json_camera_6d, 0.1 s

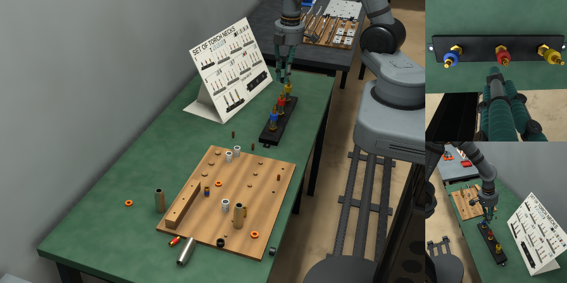R 252 -227 1527, -1 82 57, -37 -53 76, 20. Base. Camera 892, 0 -82 -58
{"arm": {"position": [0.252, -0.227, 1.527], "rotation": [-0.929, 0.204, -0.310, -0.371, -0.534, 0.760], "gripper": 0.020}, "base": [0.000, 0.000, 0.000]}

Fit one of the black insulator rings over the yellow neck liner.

{"arm": {"position": [0.273, -0.274, 1.569], "rotation": [-0.929, 0.213, -0.303, -0.371, -0.538, 0.757], "gripper": 0.000}, "base": [0.000, 0.000, 0.000]}
